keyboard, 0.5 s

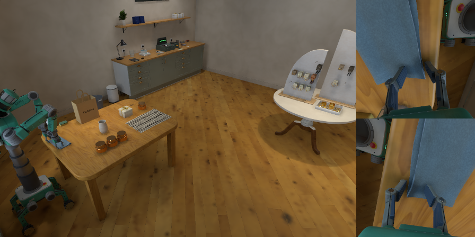R -1323 1513 1888, 5 100 8, 56 -9 82, 43. L -1489 1515 2006, 6 99 8, -56 10 -82, 43. Base. Camera 2291, 0 52 85, 100 1 0

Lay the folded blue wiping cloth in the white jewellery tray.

R> f5 s1 L> d1 f5
